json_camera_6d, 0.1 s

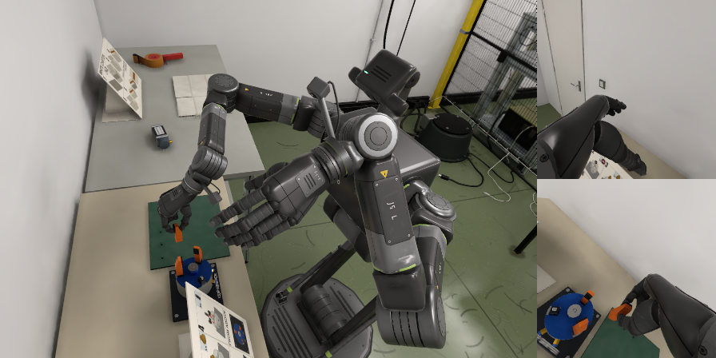R -257 136 995, -9 75 66, -91 21 -37, 7, tips 15 31 124, 16 60 125, 7 45 62, -11 43 56, -22 42 51. L -49 37 546, -80 33 50, 33 -46 83, 96, tips 15 12 123, 21 -106 124, 4 -106 125, -13 -107 122, -28 -104 102. Base. Camera 1818, 7 -74 -67
{"right": {"position": [-0.257, 0.136, 0.995], "rotation": [0.412, 0.632, -0.657, -0.907, 0.211, -0.365], "gripper": 0.007, "thumb": [0.015, 0.031, 0.124], "index": [0.016, 0.060, 0.125], "middle": [0.007, 0.045, 0.062], "ring": [-0.011, 0.043, 0.056], "little": [-0.022, 0.042, 0.051]}, "left": {"position": [-0.049, 0.037, 0.546], "rotation": [-0.502, -0.826, -0.255, 0.331, -0.456, 0.826], "gripper": 0.096, "thumb": [0.015, 0.012, 0.123], "index": [0.021, -0.106, 0.124], "middle": [0.004, -0.106, 0.125], "ring": [-0.013, -0.107, 0.122], "little": [-0.028, -0.104, 0.102]}, "base": [0.000, 0.000, 0.000]}

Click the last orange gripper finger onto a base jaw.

{"right": {"position": [-0.233, 0.143, 0.967], "rotation": [0.119, 0.672, -0.731, -0.988, 0.009, -0.153], "gripper": 0.000, "thumb": [0.016, 0.042, 0.121], "index": [0.018, 0.049, 0.122], "middle": [0.007, 0.045, 0.062], "ring": [-0.011, 0.043, 0.056], "little": [-0.021, 0.041, 0.052]}, "left": {"position": [-0.049, 0.037, 0.546], "rotation": [-0.502, -0.826, -0.256, 0.331, -0.457, 0.826], "gripper": 0.096, "thumb": [0.015, 0.012, 0.123], "index": [0.021, -0.106, 0.124], "middle": [0.004, -0.106, 0.125], "ring": [-0.013, -0.107, 0.122], "little": [-0.028, -0.104, 0.102]}, "base": [0.000, 0.000, 0.000]}
